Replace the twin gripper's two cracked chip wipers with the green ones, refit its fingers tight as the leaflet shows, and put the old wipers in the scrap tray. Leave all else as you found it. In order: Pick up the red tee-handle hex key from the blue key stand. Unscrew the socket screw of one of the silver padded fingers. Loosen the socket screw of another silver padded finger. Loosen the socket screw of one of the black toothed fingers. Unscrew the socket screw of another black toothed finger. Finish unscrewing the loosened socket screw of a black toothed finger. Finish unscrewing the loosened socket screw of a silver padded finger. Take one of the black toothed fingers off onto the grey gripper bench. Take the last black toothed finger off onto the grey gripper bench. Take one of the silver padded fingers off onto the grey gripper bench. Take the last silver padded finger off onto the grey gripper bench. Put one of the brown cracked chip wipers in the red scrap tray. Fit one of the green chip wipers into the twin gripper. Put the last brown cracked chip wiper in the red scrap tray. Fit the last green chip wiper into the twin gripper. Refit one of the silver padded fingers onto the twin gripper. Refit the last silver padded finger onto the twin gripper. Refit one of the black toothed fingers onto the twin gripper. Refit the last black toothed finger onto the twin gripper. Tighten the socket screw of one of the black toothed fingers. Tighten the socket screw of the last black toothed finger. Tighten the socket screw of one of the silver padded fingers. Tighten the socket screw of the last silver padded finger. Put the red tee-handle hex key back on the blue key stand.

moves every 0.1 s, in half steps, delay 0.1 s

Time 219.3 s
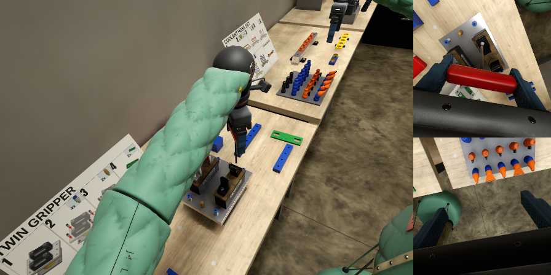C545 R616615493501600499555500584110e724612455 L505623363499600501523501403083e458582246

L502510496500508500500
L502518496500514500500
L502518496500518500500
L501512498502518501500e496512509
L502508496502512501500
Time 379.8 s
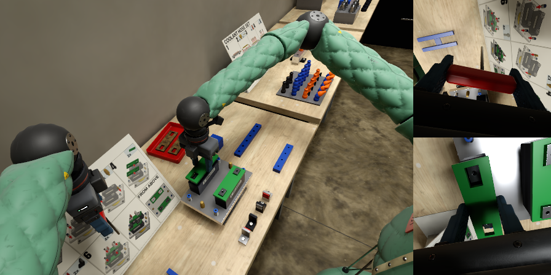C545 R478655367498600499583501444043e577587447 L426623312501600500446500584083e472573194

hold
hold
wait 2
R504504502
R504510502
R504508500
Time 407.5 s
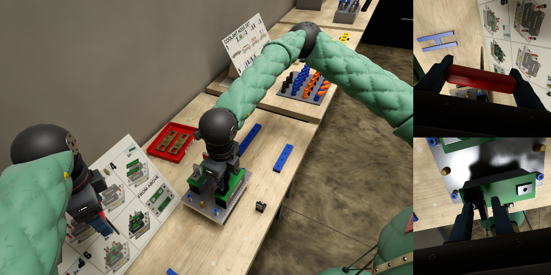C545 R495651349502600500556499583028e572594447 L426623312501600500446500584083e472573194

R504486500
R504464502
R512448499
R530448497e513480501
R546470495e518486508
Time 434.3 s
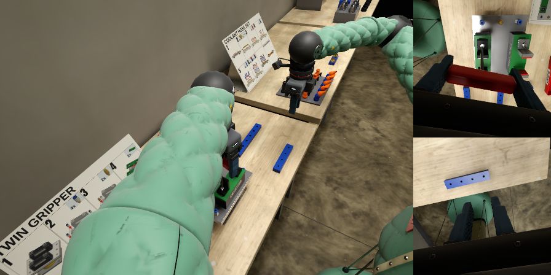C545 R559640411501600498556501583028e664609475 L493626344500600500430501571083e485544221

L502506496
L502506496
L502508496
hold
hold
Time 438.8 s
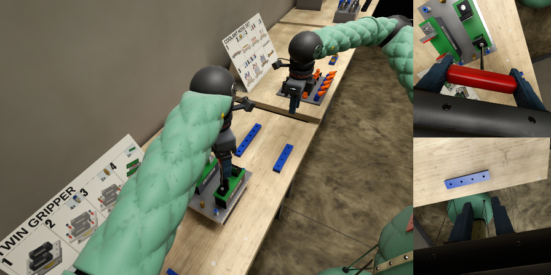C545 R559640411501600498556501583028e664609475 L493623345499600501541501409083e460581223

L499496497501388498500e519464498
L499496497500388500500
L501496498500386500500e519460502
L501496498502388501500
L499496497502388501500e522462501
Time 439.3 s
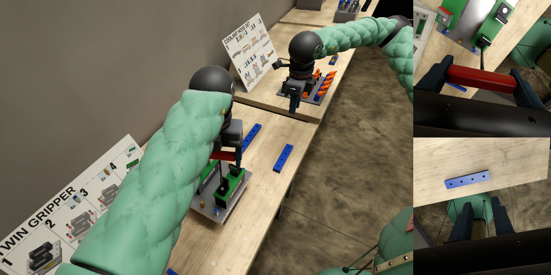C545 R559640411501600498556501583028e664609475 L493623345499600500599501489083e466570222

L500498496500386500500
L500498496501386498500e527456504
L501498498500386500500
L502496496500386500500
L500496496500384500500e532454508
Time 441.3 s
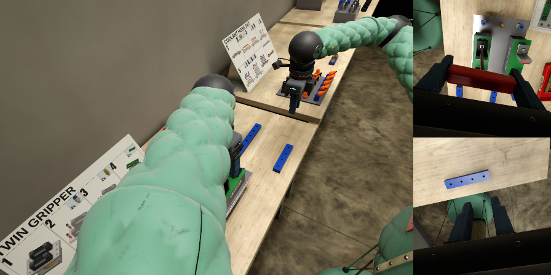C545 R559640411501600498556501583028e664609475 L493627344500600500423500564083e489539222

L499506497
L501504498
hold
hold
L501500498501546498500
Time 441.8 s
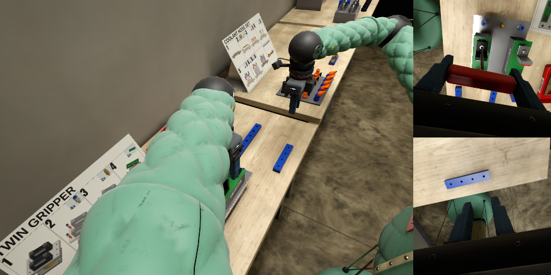C545 R559640411501600498556501583028e664609475 L493629345500600500423500564083e489539223

L501498498501592498500
L499498497501610498500e446562497
L499498497503614499500
L502498496502616501500e453558500
L504498497502616501500
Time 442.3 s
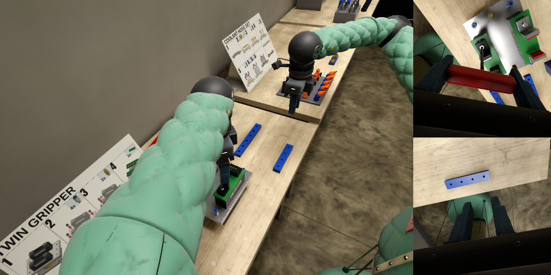C545 R559640411501600498556501583028e663609475 L492629345500600499484501599083e480550221

L503498499500614500500e459554507
L501498498500612500500
L502498496501612498500e463552507
L502500496501614498500
L502500496500614500500e469550510
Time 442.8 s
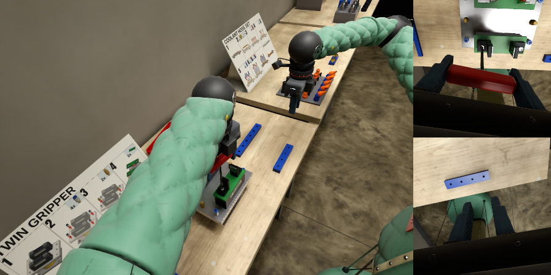C545 R559640411501600498556501583028e664609475 L493629345499600499577501564083e470562221

L502500496500612500500
L501500498500614500500e473548510
L499500497500614500500
L499500497500612500500e475546510
L500500496500612500500
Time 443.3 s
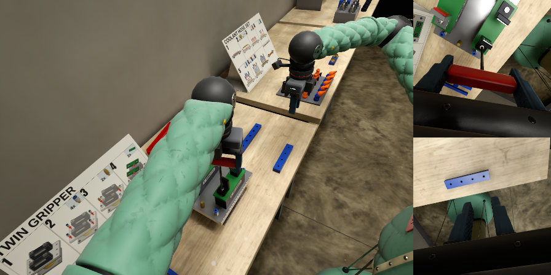C545 R559640411501600498556501583028e664609475 L493629345499600500594501467083e464574222

L502500496500612500500e479540512
L501500498500612500500
L502498496500612500500e482540516
L502498496500612500500
L502498496500614500500e482540514
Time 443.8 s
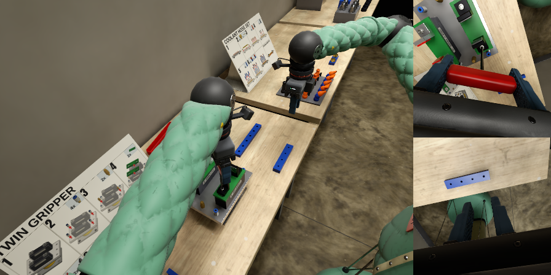C545 R559640411501600498556501583028e664609475 L493629345499600501521501402083e459584223

L504498497500612500500
L504498497500614500500e485538517
L501498498500614500500
L501498498500610500500e487538514
L502498496500602500500
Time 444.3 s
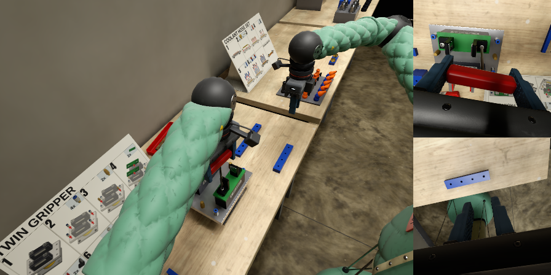C545 R559640411501600498556501583028e664609475 L493629345500600501426500432083e455593226

L502496496500560500500
L500490496501510498500
L500472496501476498500e504486502
L500456496500460500500e508470502
L501468498500430500500e511464501
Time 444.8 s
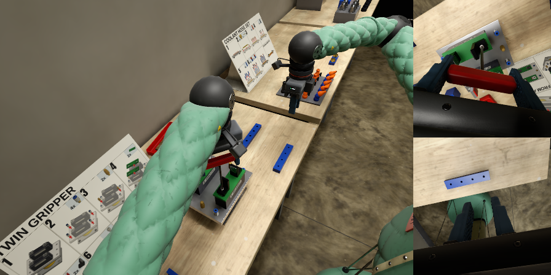C545 R559640411501600498556501583028e664609475 L493627344501600501406501465083e454596226

L501488498500404500500e510470498
L501498498500390500500e511470496
L501498498502386501500
L503498499502388501500e512468497
L504498497501388498500
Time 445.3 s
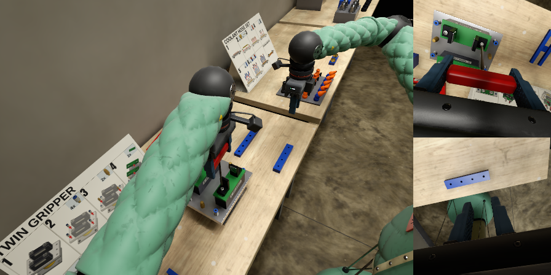C545 R559640411501600498556501583028e664609475 L493623345499600501463501407083e458586225

L502496496501386498500e514466498
L499496497502384501500
L501496498502384501500e519462498
L504498497501388498500
L501494498501386498500e518464500
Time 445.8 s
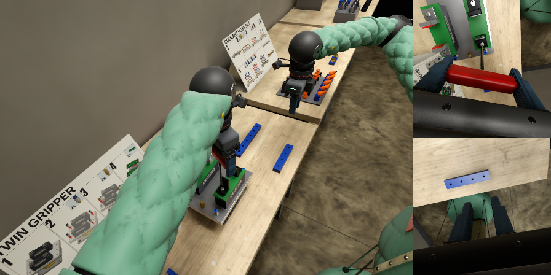C545 R559640411501600498556501583028e664609475 L493623345499600501561501421083e463576222

L499494497500386500500
L499496497500386500500e522458501
L502498496502388501500
L502498496502388501500e525458503
L501498498500386500500
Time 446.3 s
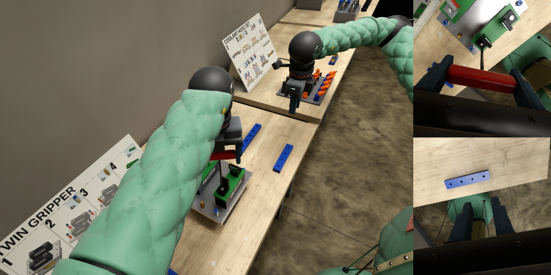C545 R559640411501600498556501583028e664609475 L493623345499600500599501513083e469565221

L500496500500386500500e527456508
L499496497500388500500
L500496496500386500500e532454506
L500496496502384501500
L500496496502388501500e539450512
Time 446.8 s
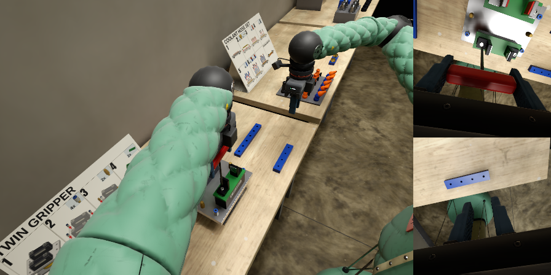C545 R559640411501600498556501583028e664609475 L493623345500600499539501592083e477553220

L500496496500386500500
L502496496501386498500e544446519
L502498496500394500500
L502498496500432500500
hold
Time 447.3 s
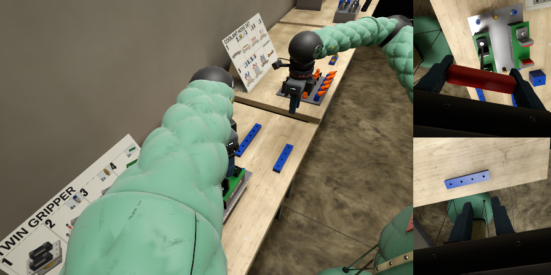C545 R559640411501600498556501583028e664609475 L493623344500600500443500582083e490538221

hold
L500498496500500500500
hold
hold
hold
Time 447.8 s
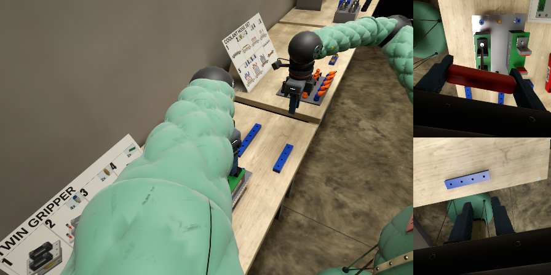C545 R559640411501600498556501583028e664609475 L493623344500600500434500575083e491537222

hold
L499510497500490500500e480518510
L497520496500480500500e469530510
L497520496501476498500e477522511
L499512497502478501500e491506514
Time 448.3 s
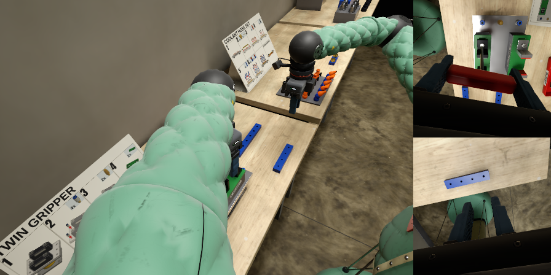C545 R559640411501600498556501583028e664609475 L493626344500600499428501570083e488539222

L501506498502486501500e498500514
L504504497
L502504496
L499508497500500500500
L499506497
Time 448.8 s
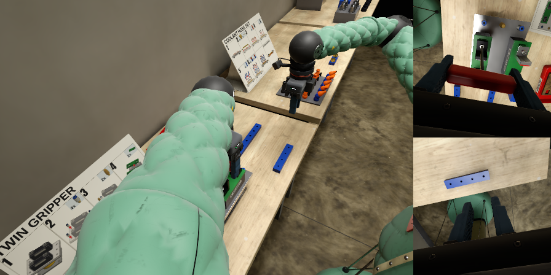C545 R559640411501600498556501583028e664609475 L493628344500600500421500562083e488539222

hold
hold
L501500498500546500500
L501500498500592500500
L499498497502612501500e447560500
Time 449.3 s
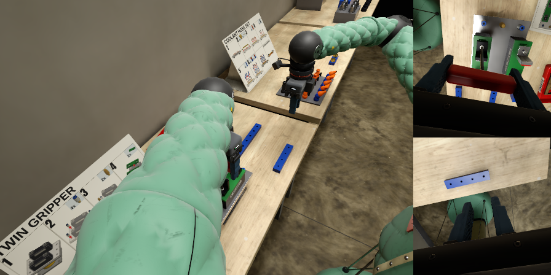C545 R559640411501600498556501583028e664609475 L493629344500600500429501571083e486541223

L502498496503612499500
L501498498502614501500
L501498498502612501500e459554507
L501498498500614500500
L501498498502614501500
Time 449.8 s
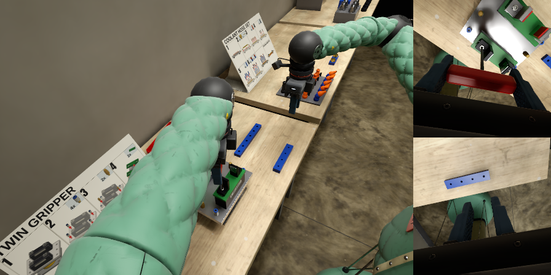C545 R559640411501600498556501583028e664609475 L492629345500600499522501597083e475556221

L501498498502614501500e465552508
L501498498502614501500
L501498498502612501500e471548511
L501500498502612501500
L502500496500614500500e473546510
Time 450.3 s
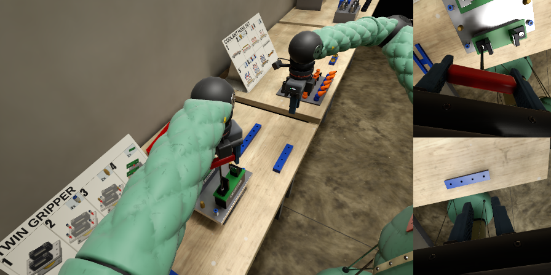C545 R559640411501600498556501583028e664609475 L492629345499600499595501531083e467568221

L502500496502612501500
L501500498502612501500e477544511
L501500498500612500500
L501500498500612500500e480542515
L501500498502614501500
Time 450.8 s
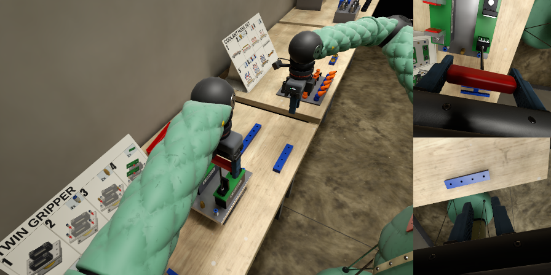C545 R559640411501600498556501583028e664609475 L493629345499600500576501435083e461578223

L501500498502612501500e481542511
L501498498502612501500
L501498498502614501500e482540514
L499498497502604501500
L499494497502560501500
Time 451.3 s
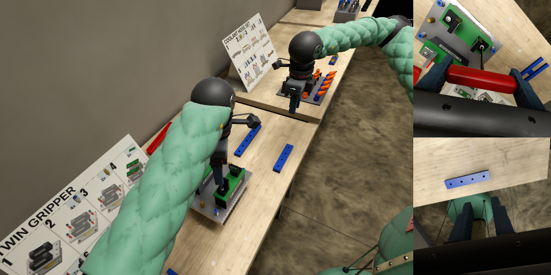C545 R559640411501600498556501583028e664609475 L493629345500600501482501402083e457588225

L501488498502510501500
L503470499501476503500e506480505
L503458499501460503500e512468503
L504468497500432500500e513466501
L502488496501406498500e512470499
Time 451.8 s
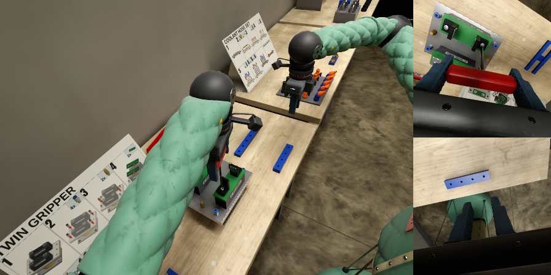C545 R559640411501600498556501583028e664609475 L493624345499600501472501404083e458587225

L502496496501392498500e512470497
L501498498502390501500
L501498498502388501500e515468501
L502498496500388500500
L502496496501388498500e519462498
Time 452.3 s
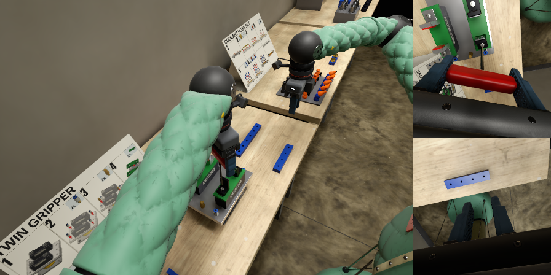C545 R559640411501600498556501583028e664609475 L493623345499600501560501420083e462578223

L499496497500388500500
L499496497502386501500e522460501
L499498497502396501500
L502496496502434501500
L502496496500476500500
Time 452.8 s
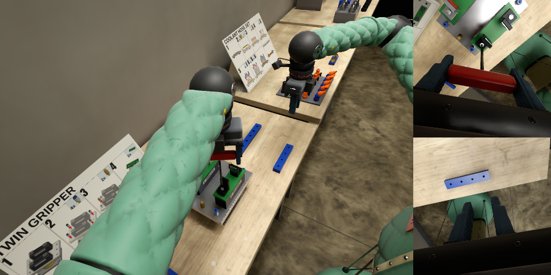C545 R559640411501600498556501583028e664609475 L493623345499600500600501508083e468567221

L502498496500496500500
L499498497
hold
L502508496
L502520496
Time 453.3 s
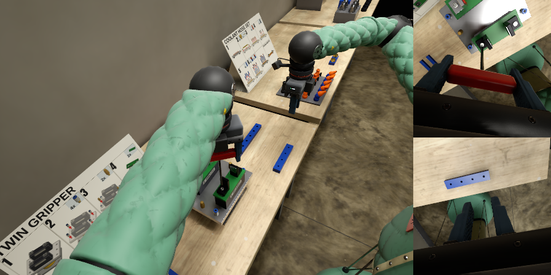C545 R559640411501600498556501583028e664609475 L493623345499600500598501518083e468566221

L501522498e493508510
L499514497
L501506498
L498504499
L499504497
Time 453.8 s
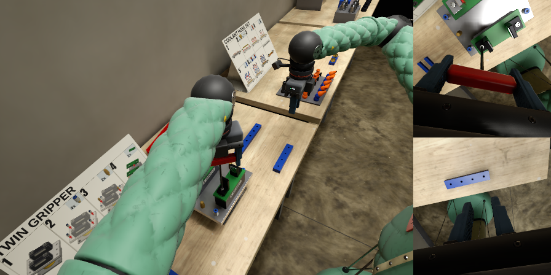C545 R559640411501600498556501583028e664609475 L493628345499600500598501518083e467567221

L500506496
hold
hold
L500492496
L500478496
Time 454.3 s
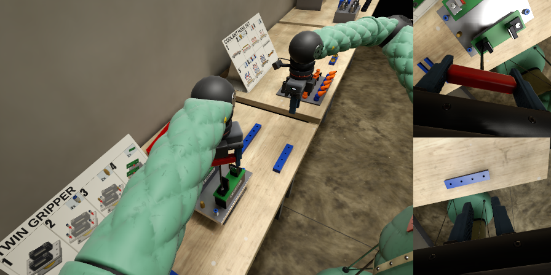C545 R559640411501600498556501583028e664609475 L492628345499600501598501518083e467568221

L502470496
L504470497
hold
L502492496
hold
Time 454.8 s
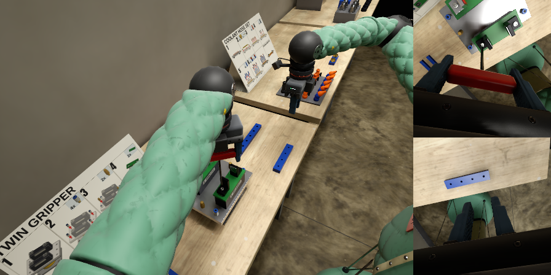C545 R559640411501600498556501583028e664609475 L493623345499600500598501518083e468566221

hold
L499510497
L499520497501500498500
L499522497e493510510
L502514496
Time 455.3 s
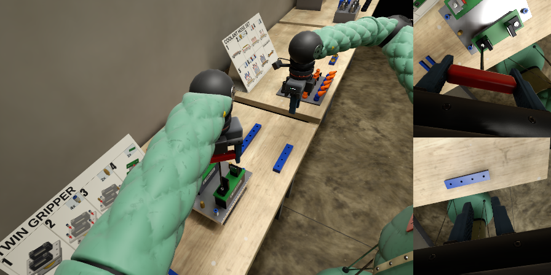C545 R559640411501600498556501583028e664609475 L492625345499600500598501518083e467567221

L504508497
L501506498
L501506498
L501506498
hold
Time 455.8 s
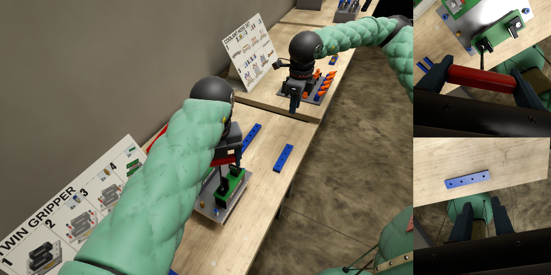C545 R559640411501600498556501583028e664609475 L492629345499600500598501518083e467568221

hold
L502500496500540500500
L502498496502582501500e481536509
L500500496500600500500
L500500496501598498500e478542509
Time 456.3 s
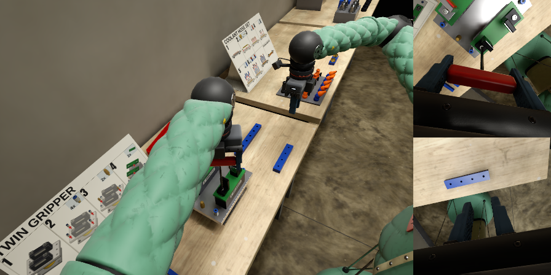C545 R559640411501600498556501583028e664609475 L493629345499600500600501490083e465571222

L501500498500584500500
L501500498502572501500
L501500498502562501500e487526509
L501500498502554501500
L502500496502550501500
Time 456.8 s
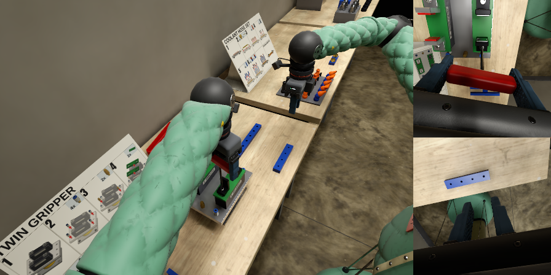C545 R559640411501600498556501583028e664609475 L493629345499600500567501426083e461579223

L502500496500550500500
L499500497500552500500e489520508
L501500498500550500500
L501500498502550501500
L502500496502548501500
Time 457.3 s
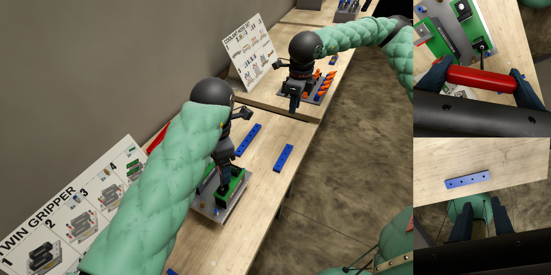C545 R559640411501600498556501583028e664609475 L493629345500600500527500404083e459583223

L499500497500530500500
hold
hold
hold
L502500496502532501500e496510505
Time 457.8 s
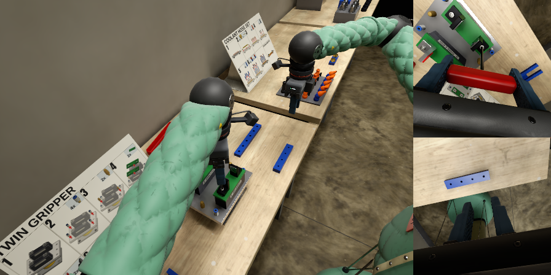C545 R559640411501600498556501583028e664609475 L493629345500600500504500400083e458586224

L502498496502564501500
L502498496502568501500
L501498498500560500500
L501498498500556500500e492518512
L501498498502552501500
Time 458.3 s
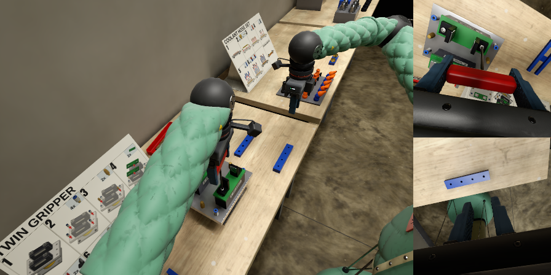C545 R559640411501600498556501583028e664609475 L493629345500600501460501408083e457590225

L502498496502552501500
L502498496502554501500
L501498498500554500500e492520512
L501498498500550500500
L501498498500532500500
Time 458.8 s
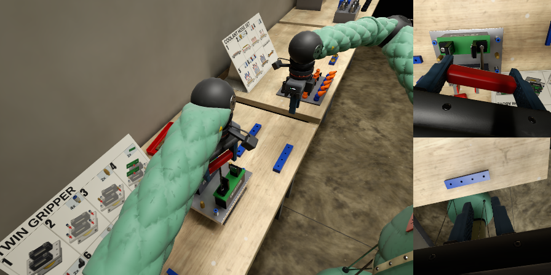C545 R559640411501600498556501583028e664609475 L493629345500600501422501437083e455594226

hold
hold
L500494496502492501500
L501486494502482501500
L501470494500472500500
